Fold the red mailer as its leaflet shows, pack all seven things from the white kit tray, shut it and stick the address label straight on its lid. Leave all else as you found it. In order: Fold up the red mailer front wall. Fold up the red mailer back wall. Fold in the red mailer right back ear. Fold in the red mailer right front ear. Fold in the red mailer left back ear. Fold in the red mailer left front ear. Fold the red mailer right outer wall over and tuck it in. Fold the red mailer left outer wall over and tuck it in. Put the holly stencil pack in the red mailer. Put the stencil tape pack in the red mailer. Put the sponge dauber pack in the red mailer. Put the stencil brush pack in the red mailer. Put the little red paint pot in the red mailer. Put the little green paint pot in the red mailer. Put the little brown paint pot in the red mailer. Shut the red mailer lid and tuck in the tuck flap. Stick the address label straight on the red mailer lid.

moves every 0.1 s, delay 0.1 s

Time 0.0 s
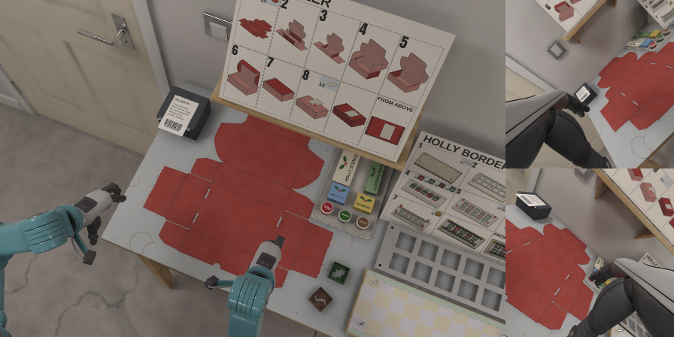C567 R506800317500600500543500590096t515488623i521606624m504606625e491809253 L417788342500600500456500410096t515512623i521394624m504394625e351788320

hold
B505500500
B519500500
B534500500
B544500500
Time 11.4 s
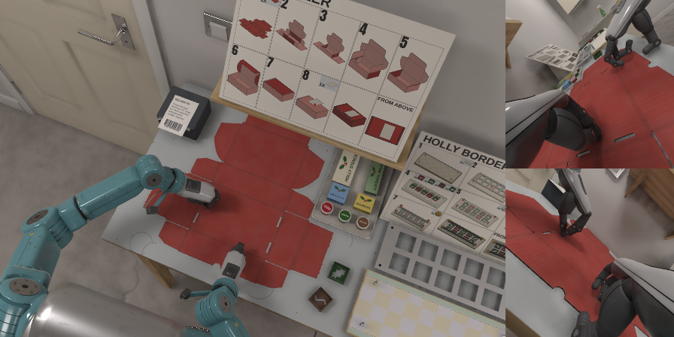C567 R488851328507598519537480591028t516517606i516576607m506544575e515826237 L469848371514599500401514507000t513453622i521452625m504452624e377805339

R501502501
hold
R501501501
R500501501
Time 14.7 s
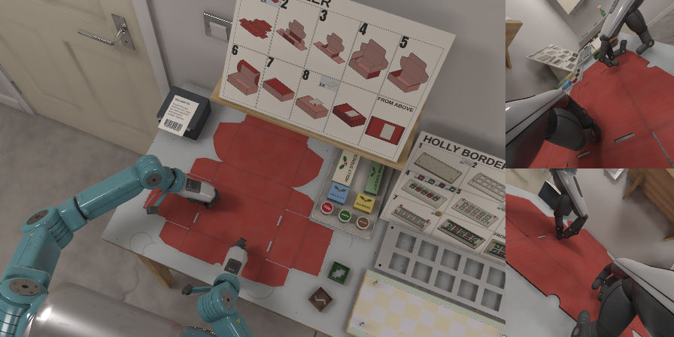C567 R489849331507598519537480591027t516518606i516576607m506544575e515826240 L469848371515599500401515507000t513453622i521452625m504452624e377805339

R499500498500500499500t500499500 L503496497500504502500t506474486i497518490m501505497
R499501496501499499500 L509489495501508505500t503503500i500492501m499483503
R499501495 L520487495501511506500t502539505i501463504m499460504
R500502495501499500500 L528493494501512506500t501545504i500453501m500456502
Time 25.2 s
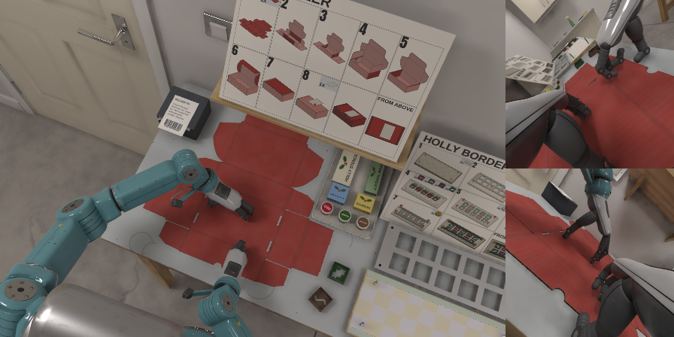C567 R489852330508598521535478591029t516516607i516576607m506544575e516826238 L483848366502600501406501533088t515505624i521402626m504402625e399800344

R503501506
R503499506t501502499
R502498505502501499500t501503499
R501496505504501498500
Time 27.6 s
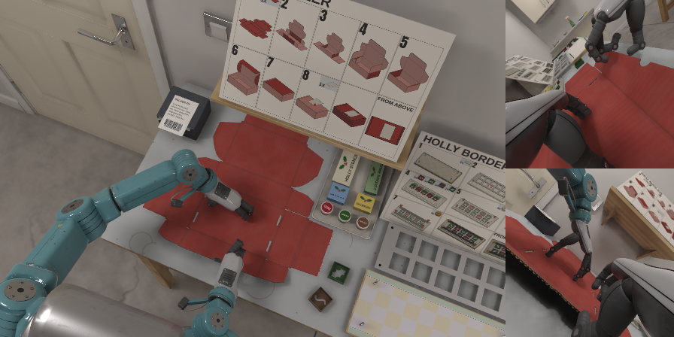C567 R489842332518587546532451581027t516518606i516576607m506544575e517826232 L483848366502600501406502533088t514506624i521402626m504402625e398801344

R505494510
R505494510
R505495510t500501500
R505496510
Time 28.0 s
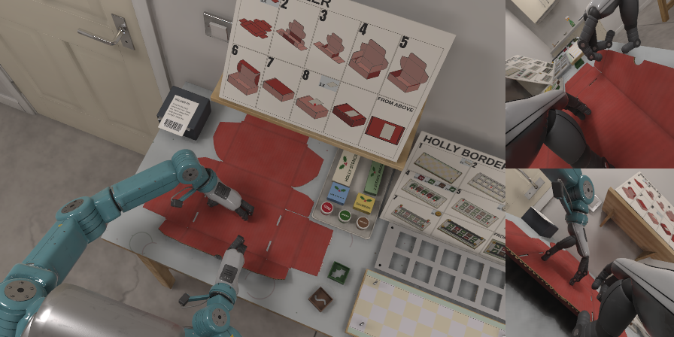C567 R490839334518587546532450581027t516518606i516576607m506544575e517826234 L483848366502600501406502533088t514506624i521402626m504402625e398800344

R505496510t500500499
R505497511t500500499
R505497511
R505498511t501499500
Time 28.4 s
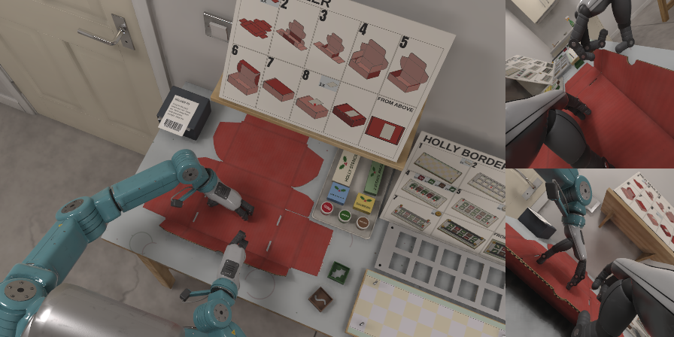C567 R491837336518587546532450581026t516518606i516576607m506544575e517826236 L483848366502600501406502533088t514506624i521402626m504402625e398800344

R505498510
R505499510
R505500510
R505500510
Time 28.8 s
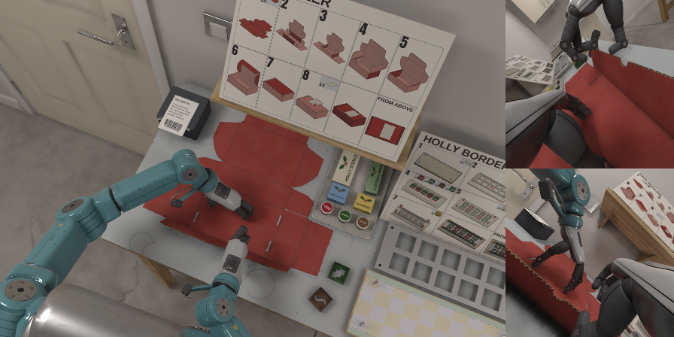C567 R492835339518587547532450581027t516518606i516576607m506544575e517826239 L483848366502600500406502533088t514506624i521402626m504402625e398800344

R505501511
R504502509
R503503506t501498500
Rt501498501
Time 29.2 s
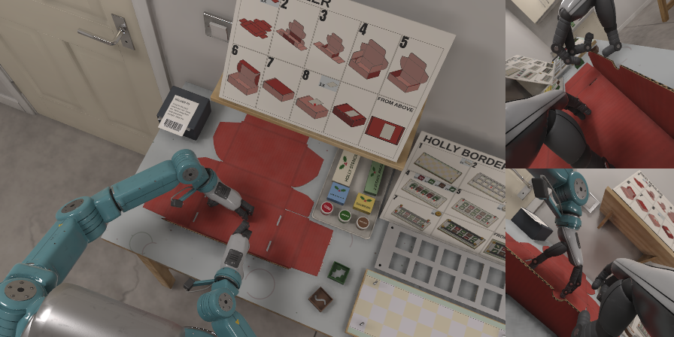C567 R493834341518587547532450581026t516518606i516576607m506544575e517826241 L483848366502600500406502533089t514506624i521402626m504402625e398800344

hold
hold
R503504507501500499500
R505503512502500499500t501498500
R506504514503500499500e504497507
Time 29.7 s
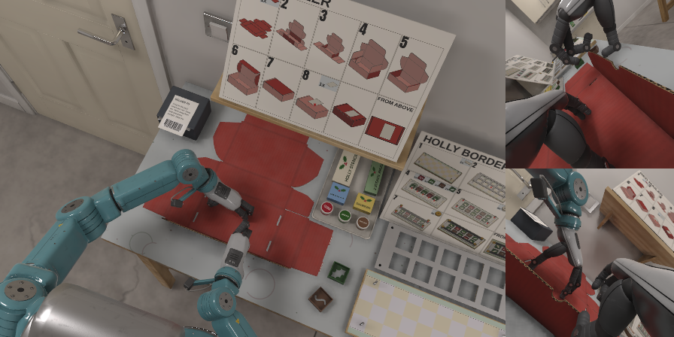C567 R493833342518586547532450580027t516518606i516576607m506544575e517826242 L483848366502600501406502533088t514506624i521402626m504402625e398800344

R505506512503500498500
R505508511503500498500t501497501
R504509510503500499500t501496501
R505510510502500499500
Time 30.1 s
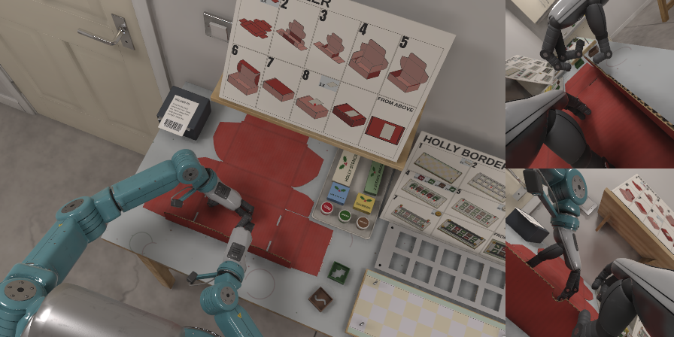C567 R495833347520584551531446578025t516520606i516576607m506544575e518825244 L483848366502600500406502533089t515506624i521402626m504402625e398800344

R504511509502500499500t502494501
R504506509504500499500t501498500
R503507507503500499500
R502505505502500499500t500499500
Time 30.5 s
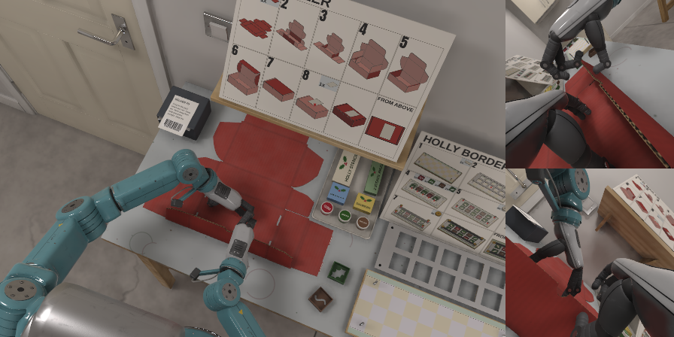C567 R496836350521582553530443576030t517515607i516576607m506544575e518825245 L483848366502600500406502533089t515506624i521402626m504402625e398800344

Rt500500499
R501502502t500501499
hold
Rt499501499
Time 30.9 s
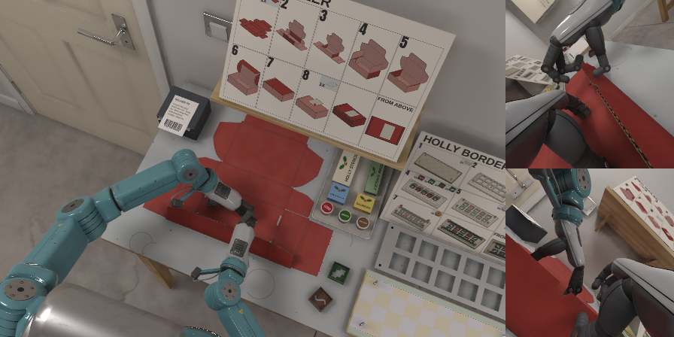C567 R497837351521581554530442576029t517515607i516576607m506544575e518825245 L483848366502600500406502533089t515506624i521402626m504402625e398800344

hold
R500499499t499501499
R498497494
R496496490t499501499
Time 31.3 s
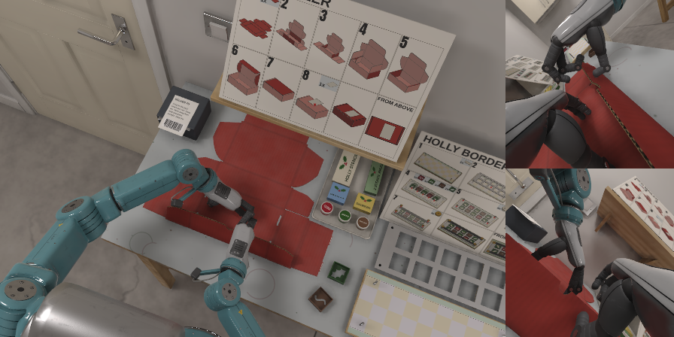C567 R496837350521581555530442576028t517517607i516576607m506544575e518825245 L483848366502600500406502533089t515506624i521402626m504402625e398800344

R495497488
R495499487
R495502487e501501490
R495503487
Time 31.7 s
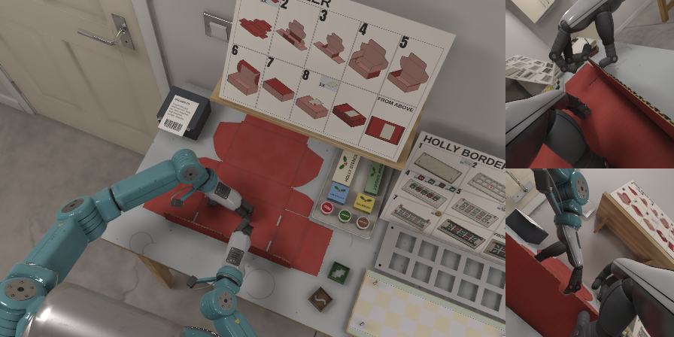C567 R494836345521581555530441575027t516518606i516576607m506544575e518826241 L483848366502600500406502533089t515506624i521402626m504402625e398800344

R495505487
R497505490
hold
hold
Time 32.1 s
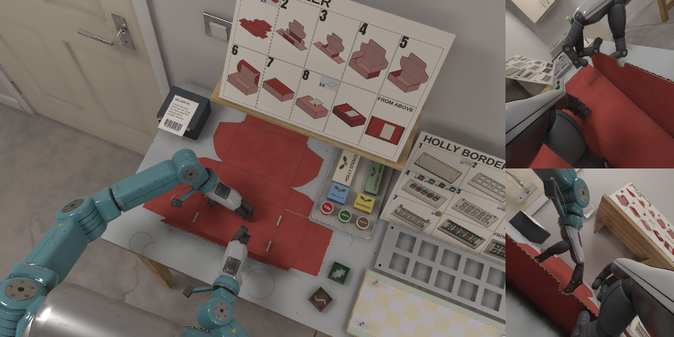C567 R492837340521581555530441575027t516518606i516576607m506544575e518826236 L483848366502600500406502533089t515506624i521402626m504402625e398800344

R500500501
Rt500499500
R500501500
R498504496497500501500
R496507492495500502500
R496509492494500503500
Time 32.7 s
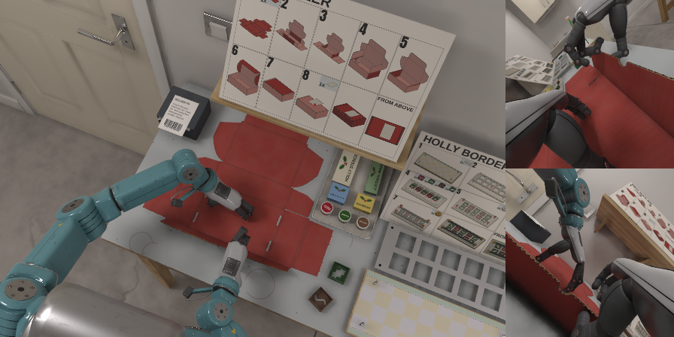C567 R492838339521582553530443576028t516517606i516576607m506544575e517826236 L483848366502600500406502533089t515506624i521402626m504402625e398800344

R497511493493500503500
R498511494494500502500
R498510496495500502500
R499507498
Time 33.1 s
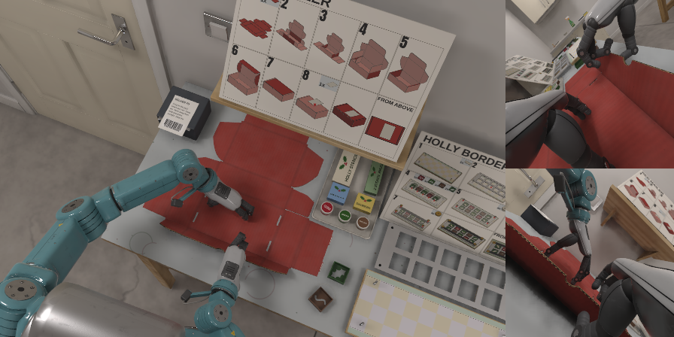C567 R490842336518587546532451581028t516517606i516576607m506544575e516826234 L483848366502600500406502533089t515506624i521402626m504402625e398800344

hold
R500501500
hold
hold
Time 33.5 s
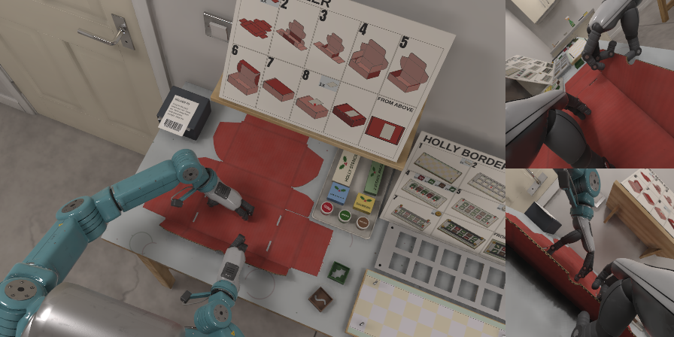C567 R490844335517588544532453582028t516517606i516576607m506544575e516826234 L483848366502600500406502533089t515506624i521402626m504402625e398800344

hold
R511497504501500499500
R521494506503501499500e516496501
R524492506503501499500
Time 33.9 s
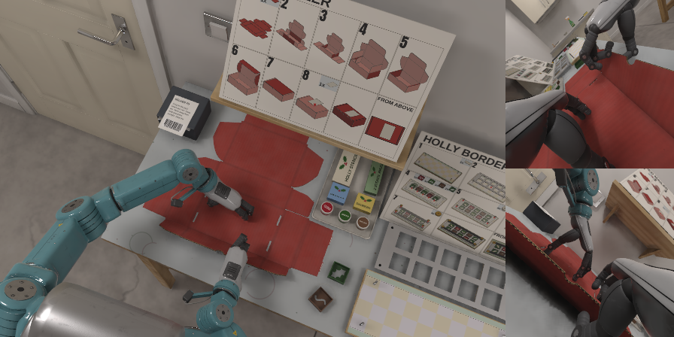C567 R493843336518588545532452582028t516517606i516576607m506544575e517826234 L483848366502600500406502533089t515506624i521402626m504402625e398800344

R520492505
R517491506
R516491509
R512494512498500501500
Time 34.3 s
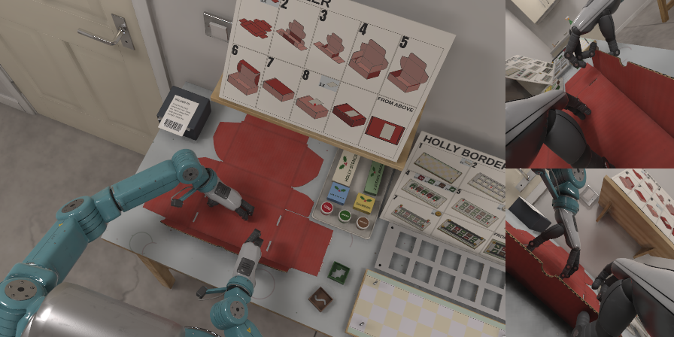C567 R501840338518587547532450580028t516517607i516576607m506544575e523824235 L483848366502600500406502533089t515506624i521402626m504402625e398800344

R509496514496500502500t500501500
R507498515495500502500
R507499516496500501500
R507502517495500502500
